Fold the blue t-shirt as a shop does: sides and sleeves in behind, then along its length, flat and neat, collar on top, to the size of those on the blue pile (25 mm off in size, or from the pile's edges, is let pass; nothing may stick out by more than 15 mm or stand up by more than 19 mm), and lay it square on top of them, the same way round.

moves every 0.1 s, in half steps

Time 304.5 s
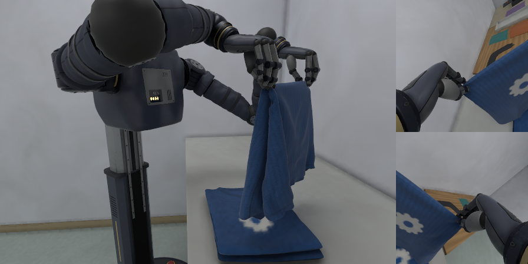C513 R539499371527594479571466439000t513539624i522551626m502551626r487547622l473549609e477480324 L584499416521595478437531572000t521463625i522446627m504450626r487453622l472452609e561533475

R496496555507510510500e531434542 L510498540509508508500e515472556
R496496558507510510500e527434547 L506498538510510510500e513470555
R494498559507510510500e527442550 L502498536510510510500e511466554
R492498560508508511500e525450551 L498498531512510509500e510466550
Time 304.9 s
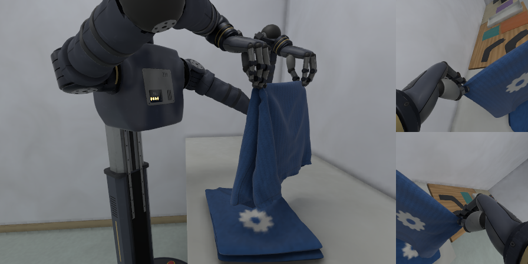C513 R538499385518597482568475431000t513540624i522551626m502551626r487547622l473549609e483467334 L585499425512598484441520578000t521464625i522446627m504450626r487453622l472452609e564527487

R492498560510508510500e521452552 L496498528514508509500e509464546
R491498559513510510500e515450551 L495498526514508509500e508462541
R486498558514510512500e509448548 L493498525514510509500e505462541
R481498559516510511500e503448545 L489498523514510509500e504462539
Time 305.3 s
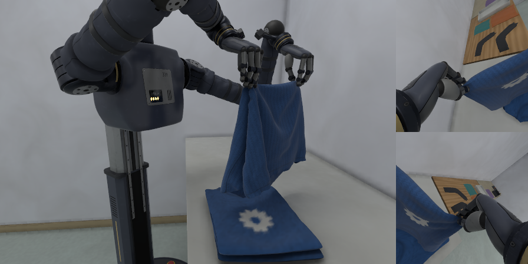C513 R536499398509599491565487425000t513540624i522551626m501551626r487547622l473549609e487456345 L584499431505600495446507584000t521464625i522446627m504450626r487453622l472452609e566519497

R476498558516510511500e498448544 L487498522514508509500e503462535
R472498556517510512500e494450542 L485498521514510509500e502464533
R471498554515510514500e489450543 L487500520514510509500e501466529
R469498553514510512500e487450542 L489500518514508509500e501470522
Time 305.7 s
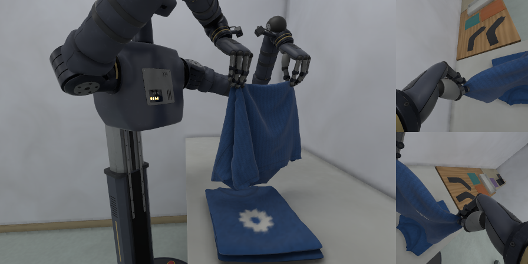C513 R529499411500600501559501419000t513540624i522551626m501551626r487547622l473549609e486445355 L581499436498600506452494587000t521464625i522447627m504451626r487453622l472452609e566511504

R469498553516508511500e484452542 L489500518514508509500e502476513
R471498551516508511500e480454540 L487498520513510508500e501478512
R471500549513510510500m504487493e480458540 L486498518513510508500e500480510
R473500547513510510500e485468536 L488500517513508508500e500478510
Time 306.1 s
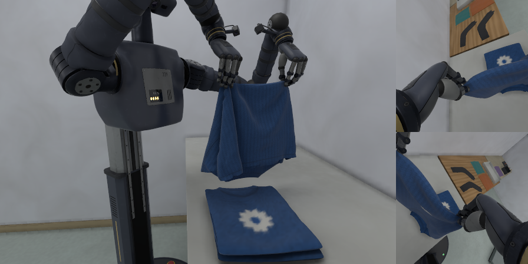C513 R523499422493599512553514416000t512541623i522551626m501551626r487547622l473549609e482435364 L578499441493598516458482589000t521464625i522447627m504451626r487453622l472452609e567506507

R475500546514508509500e495486526 L488502517515506506500e500478513
R478502544516508508500e505500516 L486504515514506505500e499476516
R481502542516508508500 L487504512512506506500e496476518
R481504539513508508500 L487504512512506506500e496476515
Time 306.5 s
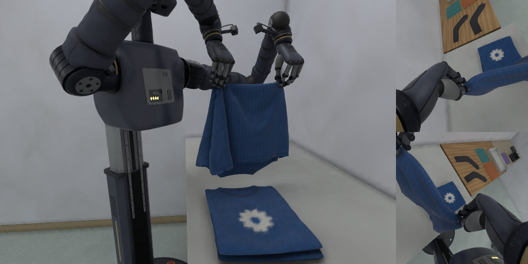C513 R519499431488597522547525415000t512541623i522551626m501551626r487547622l473549609e482433369 L575499444490596525462473589000t521464625i522447627m504451626r487453622l472452609e566501510

R480506537512506506500 L488506514511506504500e497482512
R483506535512506506500 L488506514511506504500e497482512
R485506534512506506500 L487504512511506504500e497480510
R485506531512506506500 L487504510511504504500e497482510
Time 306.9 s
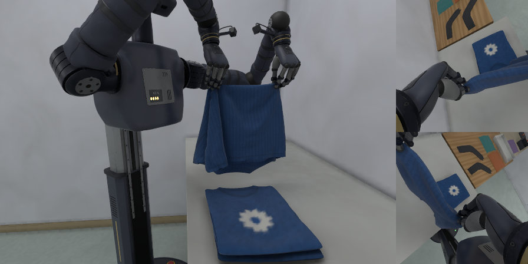C513 R515501441485594532541535416000t512541623i522551626m501551626r487547622l473549609e484435372 L572501448488593534468464587000t521464625i522447627m504451626r487453622l472452609e565497513

R485506526509506506500 L489506508508504504500e496484511
R487506522509506506500e511514504 L490506507508504504500e496488508
R488504521508504504500e516520501 L490504507507504502500e498490504
R492502513 Le500494500
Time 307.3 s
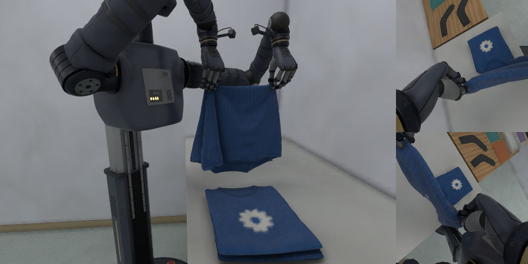C513 R512502446483591538536542417000t512541623i522551626m501551626r487547622l473549609e487438373 L570502450487591540471458586000t521464625i522447627m504451626r487453622l472452609e565494515

hold
R500500500501500502500
hold
L498500501501500502500
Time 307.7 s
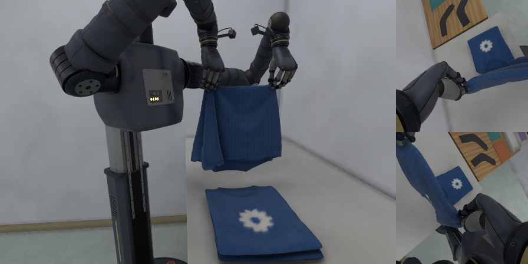C513 R512502446483591539536542417000t512541623i522551626m501551626r487547622l473549609e487439373 L570502449487591540471458586000t521464625i522447627m504451626r487453622l472452609e565494515

hold
hold
L499498498
hold
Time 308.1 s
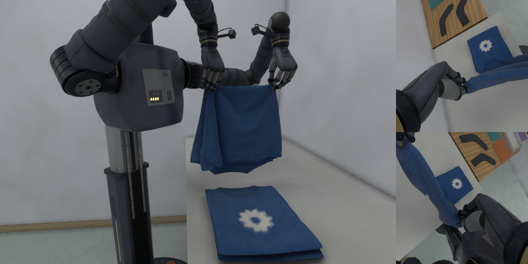C513 R512502446483591539536542417000t512541623i522551626m501551626r487547622l473549609e487439373 L570502450486591540471458586000t521464625i522447627m504451626r487453622l472452609e565494515

hold
hold
hold
hold
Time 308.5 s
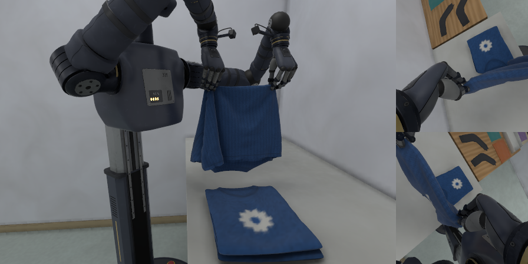C513 R512502446483591539536542417000t512541623i522551626m501551626r487547622l473549609e487439373 L570502450486591540471458586000t521464625i522447627m504451626r487453622l472452609e565494515

hold
hold
hold
hold
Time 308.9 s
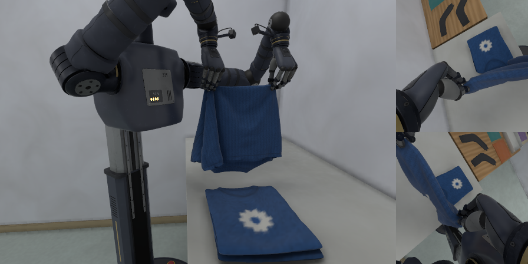C513 R512502446483591539536542417000t512541623i522551626m501551626r487547622l473549609e487439373 L570502450486591540471458586000t521464625i522447627m504451626r487453622l472452609e565494515

L500500500
hold
hold
hold
hold
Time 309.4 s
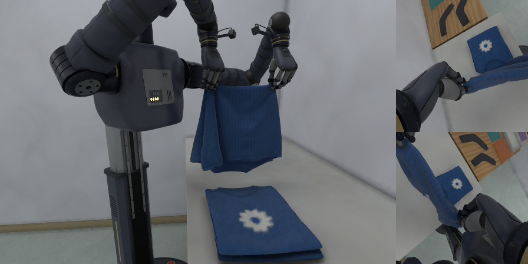C513 R512502446483591539536542417000t512541623i522551626m501551626r487547622l473549609e487439373 L570502450486591540471458586000t521464625i522447627m504451626r487453622l472452609e565494515

hold
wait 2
B500500499
B500500495
Rt508535481 B500500485
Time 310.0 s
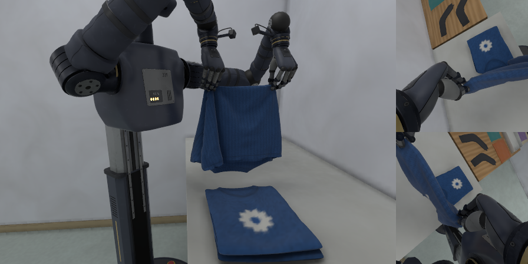C513 R512502446483591539536542417000t512541623i522551626m501551626r487547622l473549609e487439373 L570502449486591540472458586000t521464625i522447627m504451626r487453622l472452609e565494514

B500500474
L499498496 B500500463
R498498494 B500500453
L498498494 B500500443
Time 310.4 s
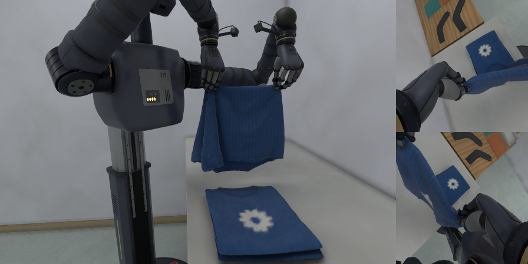C513 R512502439487591540527542413000t512541623i522551626m501551627r487547622l473549609e479439368 L570502436491591541481458589000t522463625i522447627m504451626r487453622l472452609e572494501

B500500436
B500500431
L499500499 B500500426
B500500422
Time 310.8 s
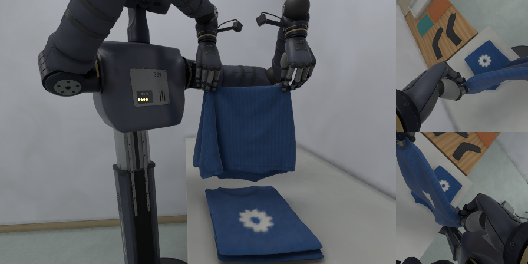C513 R510502424495591542509542410000t512541623i522551626m501551627r487547622l473549609e463439362 L566502410499591542499458591000t522463625i522447627m504451626r487453622l472452609e581494473

R498500499500502500500 B500500421
B500500421
B500500423
B500500426
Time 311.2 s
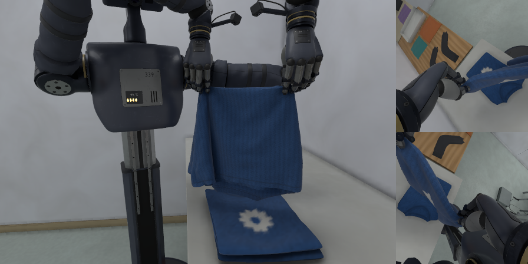C513 R504502409506591542486542410000t512541623i522551626m501551627r487547622l473549609e444439360 L555502382509591541521457588000t522463625i522447627m504451626r487453622l472452609e585494440

B500500432
B500500438
B500500446
B500500455
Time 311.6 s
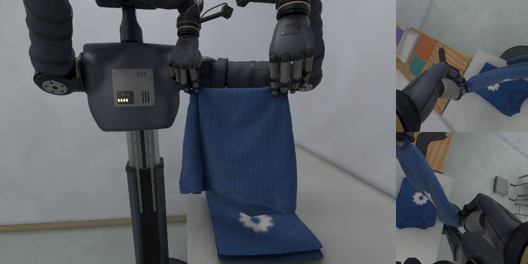C513 R496502398514591540470542415000t512541623i522551626m501551627r487547622l473549609e428439361 L541502362517590539537457583000t523463625i522447627m504451625r487453622l472452609e581494413

L502498502 B500500465
B500500476
B500500487
R502498504500498500500 L503500504 B498500496
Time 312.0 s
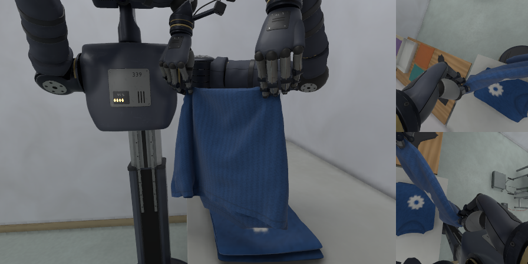C513 R492502394517591539463542417000t512541623i522551626m501551627r487547622l473549609e422439363 L535502354520590538543457580000t523463624i522447627m504451625r487453622l472452609e579494402

B492500500
B483500501
B473500501
R497498510 L495496509498500500500 B464500501
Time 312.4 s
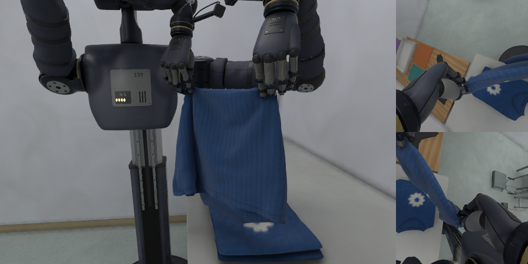C513 R492502400516590539464543417000t512541623i522551626m501551627r487547622l473549609e421439370 L535502360520590538543457579000t523463624i522447627m504451625r487453622l472452609e578494410

B456500501
B449500500
B443500500
B438500500
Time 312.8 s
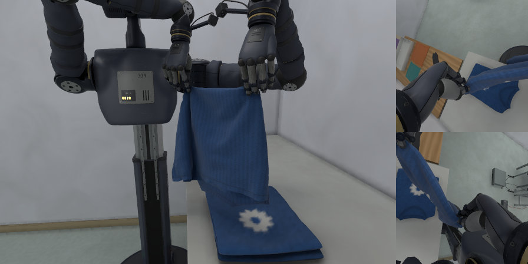C513 R490502419516591539464543417000t512541623i522551626m501551627r487547622l473549609e419439391 L532502379520591537543458580000t523463625i522447627m504451625r487453622l472452609e576494431

L500498502 B434500500
B432500500
B430500500
B430500500
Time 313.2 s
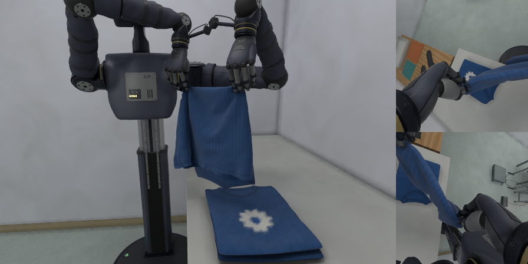C513 R487502452516591539464542417000t512541623i522551626m501551627r487547622l473549609e416439420 L529502412520591537543458580000t523463625i522447627m504451625r487453622l472452609e573494460

B432500500
B435500500
B438500500
B443500500
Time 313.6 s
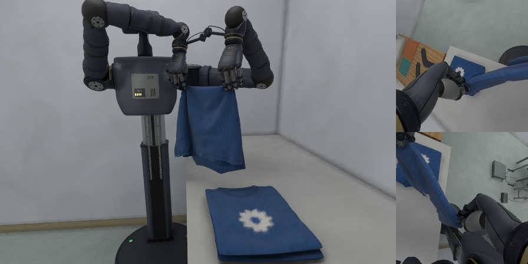C513 R484502480516591539464542417000t512541623i522551626m501551627r487547622l473549609e413439448 L526502440520591537543458580000t523463625i522447627m504451625r487453622l472452609e570494489

B450500500
B457500500
B465500500
B474500500
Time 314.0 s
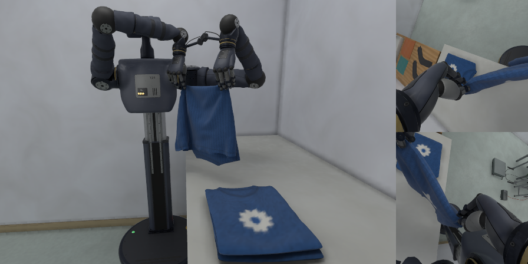C513 R482501500516591539464542417000t512541623i522551626m501551627r487547622l473549609e411439467 L524501460520591537543458580000t523463625i522447627m504451625r487453622l472452609e568494508

B483500500
B492500500
B498500504
B500500512
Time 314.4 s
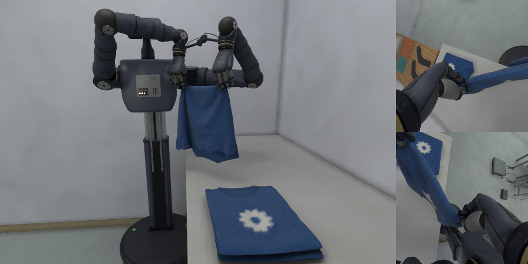C513 R481502504516591539464542417000t512541623i522551626m501551627r487547622l473549609e411439472 L524502464520591537543458580000t523463625i522447627m504451625r487453622l472452609e568494513

B501500522
L501498504 B501500532
L503498507 B500500542
R501500504 B500500550
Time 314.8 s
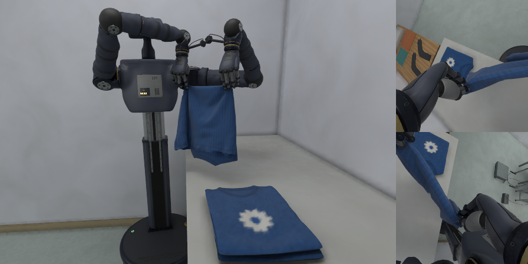C513 R485502508513591540472542414000t512541623i522551626m501551627r487547622l473549609e418439470 L531502472516591539535458583000t523463625i522447627m504451625r487453622l472452609e571494525

B500500557
L500500502 B500500564
R500498500 B500500570
B500500575
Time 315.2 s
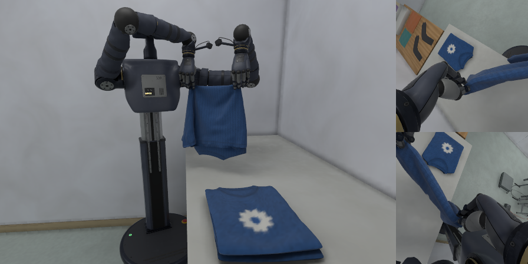C513 R493502519505591542488542410000t512541623i522551626m501551627r487547622l473549609e434439469 L545502493509591541519458589000t523463625i522447627m504451625r487453622l472452609e573494552

B500500578
B500500580
R499500502 B500500581
B500500581
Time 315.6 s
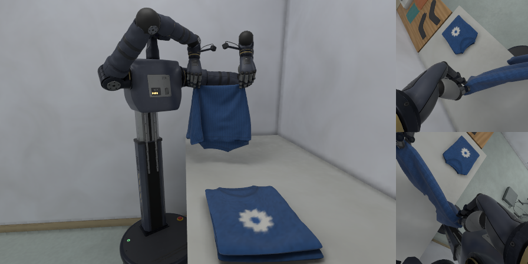C513 R499502535495591542510542410000t512542623i522551626m501551627r487547622l473549609e453439472 L555502521499591542498458591000t522463625i522447627m504451625r487453622l472452609e569494585

B500500579
B500500577
B500500573
B500500567
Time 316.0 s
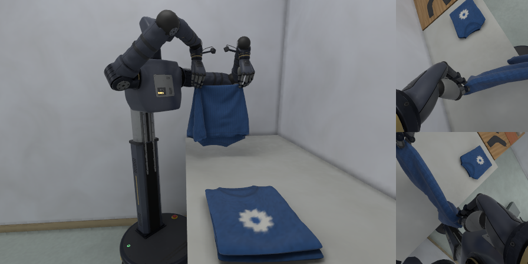C513 R501502551485591540531542415000t512542623i522551626m501551627r487547622l473549609e471439479 L559502551489591541477458588000t522463625i522447627m504451626r487453622l472452609e558494616

B500500560
B500500553
B500500546
B500500537
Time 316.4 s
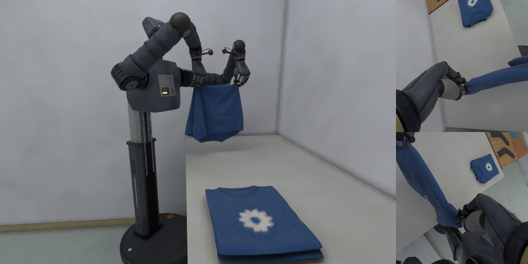C513 R500502562479591537544542421000t512542623i522551626m501551627r487547622l473549609e483439487 L557502572483591538463458583000t521463625i522447627m504451626r487453622l472452609e545494636

L501498497 B500500527
B500500517
R499500494 L499500494 B500500508
L499500494
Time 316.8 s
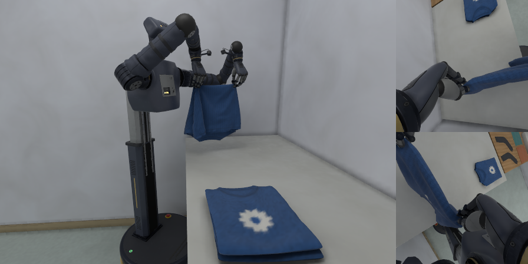C513 R499502566477591535549542424000t512542623i522551626m501551627r487547622l473549609e486439489 L556502579480591537458458580000t521463625i522447627m504451626r487453622l472452609e540494642

hold
hold
hold
hold
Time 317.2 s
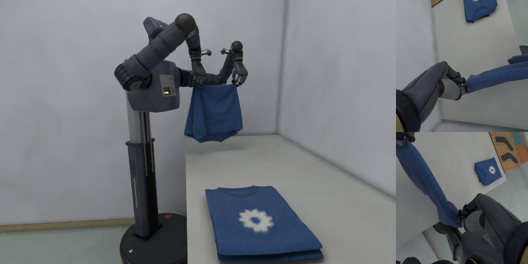C513 R499502565477591536549542424000t512542623i522551626m501551627r487547622l473549609e486439489 L556502578480591537458458580000t521463625i522447627m504451626r487453622l472452609e541494642

hold
hold
hold
hold
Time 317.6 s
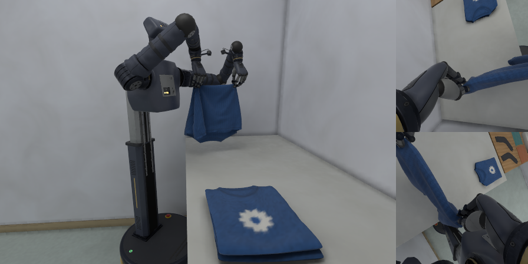C513 R499502565477591536549542424000t512542623i522551626m501551627r487547622l473549609e486439489 L556502578480591537458458580000t521463625i522447627m504451626r487453622l472452609e541494642

hold
hold
hold
hold
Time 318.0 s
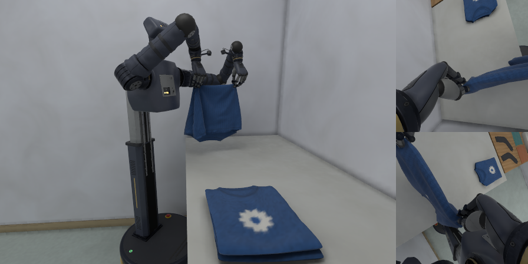C513 R499502566477591535549542424000t512542623i522551626m501551627r487547622l473549609e486439489 L556502578480591537458458580000t521463625i522447627m504451626r487453622l472452609e541494642

hold
hold
hold
hold
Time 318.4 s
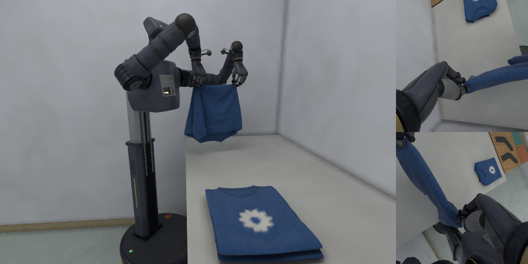C513 R499502565477591535549542424000t512542623i522551626m501551627r487547622l473549609e486439489 L556502578480591537458458580000t521463625i522447627m504451626r487453622l472452609e541494642

hold
hold
hold
hold
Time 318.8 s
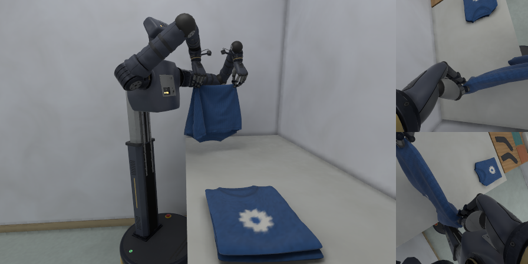C513 R499502565477591535549542424000t512542623i522551626m501551627r487547622l473549609e486439489 L556502578480591537458458580000t521463625i522447627m504451626r487453622l472452609e541494642

hold
hold
hold
hold
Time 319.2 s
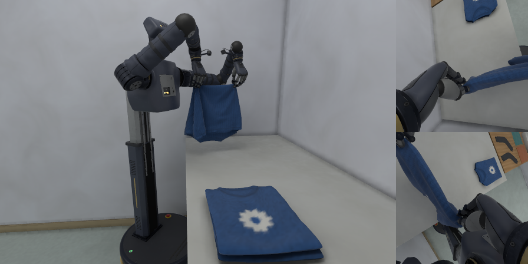C513 R499502565477591535549542424000t512542623i522551626m501551627r487547622l473549609e486439489 L556502578480591537458458580000t521463625i522447627m504451626r487453622l472452609e541494642

hold
hold
hold
hold
R503498485e487486489 L502498483e508494489
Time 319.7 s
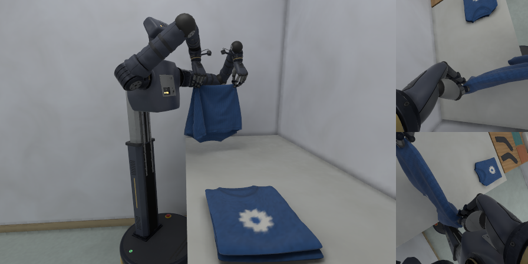C513 R499502565477591535549542424000t512542623i522551626m501551627r487547622l473549609e486439489 L556502578480591537458458580000t521463625i522447627m504451626r487453622l472452609e541494642

R506498468499502498500e475474479 L507498465500502500500e515486481
R508496455e470468473 L509496452499502498500e520482474
R508496451497502499500e471470470 L509496448497502499500e520482469
R509496448497502499500e477482465 L510496445497502499500e520478469
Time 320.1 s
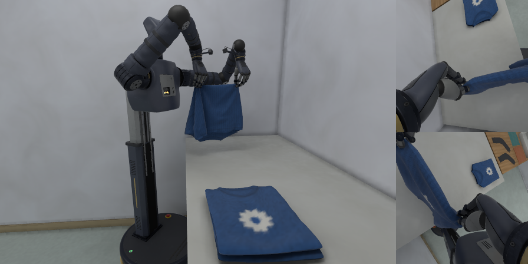C513 R501501556478591535548541422000t512542623i522551626m501551627r487547622l473549609e480433484 L558501568481591537459459582000t521463625i522447627m504451626r487453622l472452609e544491636

R511498447497504499500e485494458 L513498443497504499500e519470467
R513498443e488500452 L513496439e519466463
R513496439497502499500 L512496433496502497500e519466459
R512496433497504499500 L514498427496504497500e522478450
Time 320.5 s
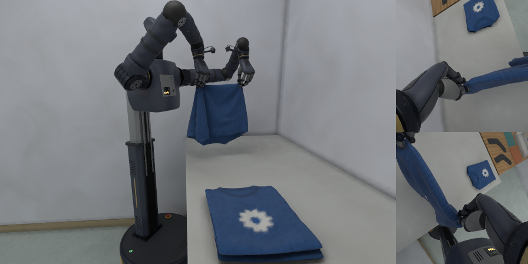C513 R504501543480592534546539421000t512542623i522551626m501551627r487547622l473549609e477432474 L561501554483592535461461583000t521463625i522447627m504451626r487453622l472452609e549484628

R510498429496504497500 L513498426e524490442
R511498426496504497500 L513498421496504497500e523492436
R511498426497504499500 L512498419496504497500
R510498425497504499500 L511498418496504497500
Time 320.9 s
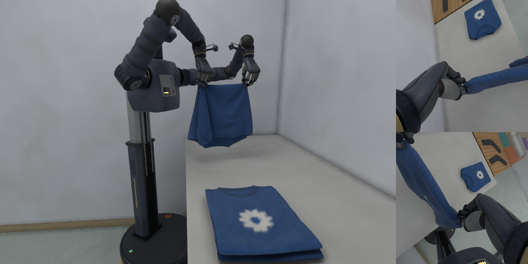C513 R507500528482593533544538419000t512542623i522551626m501551627r487547622l473549609e473434461 L564500537485593534463463585000t521463625i522447627m504451626r487453622l472452609e553482614

R510498420496504497500 L512498415496504497500
R508500419496504497500 L509500414496504497500
R506500420496504497500 L507500413496504497500
R506500420495504498500 L507500413496504497500
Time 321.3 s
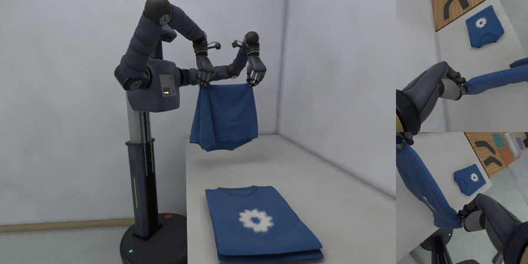C513 R508500510485594531542535416000t512542623i522551626m501551627r487547622l473549609e466437448 L566500518487594532465465587000t521463625i522447627m504451626r487453622l472452609e556480597

R506498420495504498500 L507498413495504498500
R504500421495506498500 L505500414495504498500
R504502421494506497500e459510460 L503502415494504497500e492488432
R503504424494506497500 L504504417494504497500
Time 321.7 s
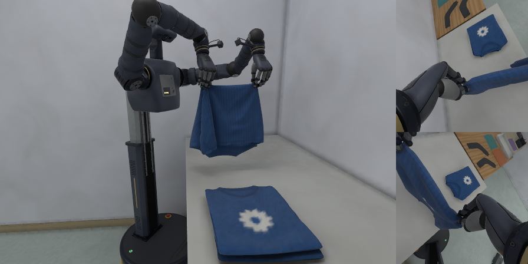C513 R510501492487595528539531413000t512542623i522551626m501551627r487547622l473549609e457440438 L567501499489595529468469589000t521463625i522447627m504451626r487453622l472452609e555478581

R502504427494504497500 L503504419492506497500
R503506428495504498500 L502506422492506497500
R504506430495504498500 L504506426494504497500
R503506433495506498500 L503508428495502498500
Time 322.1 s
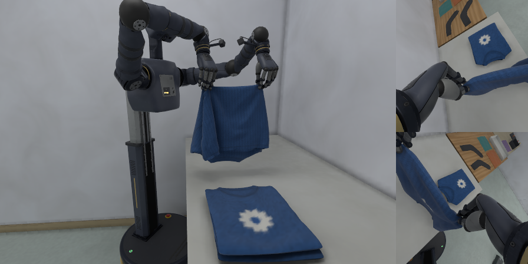C513 R510502477490596525537527411000t512542623i522551626m501551627r487547622l473549609e450444431 L568502482491596525470473592000t521463625i522446627m504451626r487453622l472452609e551477566

R501508436495506498500 L502508431495504498500
R501508441495504498500 L502506436494504497500
R501506445495504498500e474510484 L501506441
R501506450495504498500 L501506445496502497500
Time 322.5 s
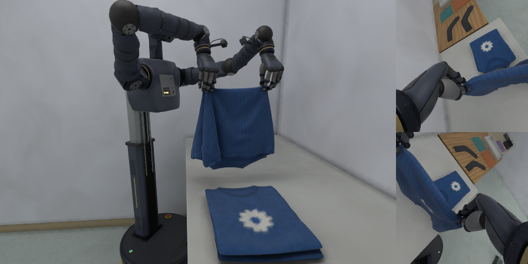C513 R511504464491597522534524409000t512542623i522551626m501551627r487547622l473549609e444448426 L569504468493597523472476593000t521463625i522446627m504451626r487453622l472452609e545477553

R502506456496502497500 L502506452496504497500e469486453
R501506459496502497500 L502506456495504498500e471480461
R500504466 L500504462e469482467
R499502480497502499500 L500502478
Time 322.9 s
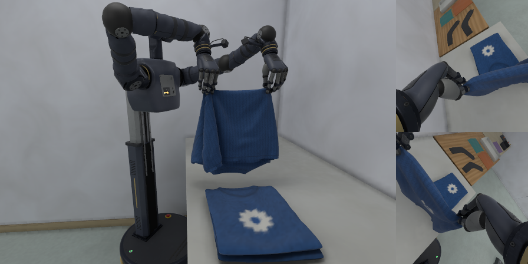C513 R511505455493598520533522408000t512542623i522551626m501551627r487547622l473549609e439451423 L569505459494598521474478594000t521463625i522446627m504451626r487453622l472452609e538473544

hold
hold
L502498504497500499500
R501498502
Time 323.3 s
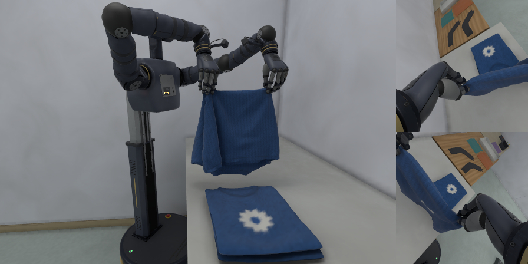C513 R511505455493598520533521408000t512542623i522551626m501551627r487547622l473549609e439451423 L569505459494598520474479594000t521463625i522446627m504451626r487453622l472452609e538473543

hold
hold
hold
hold
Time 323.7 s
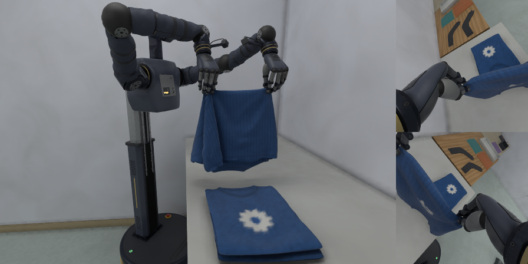C513 R511505455493598520533521408000t512542623i522551626m501551627r487547622l473549609e439451423 L569505459494598520474480594000t521463625i522446627m504451626r487453622l472452609e538473543

hold
hold
hold
hold
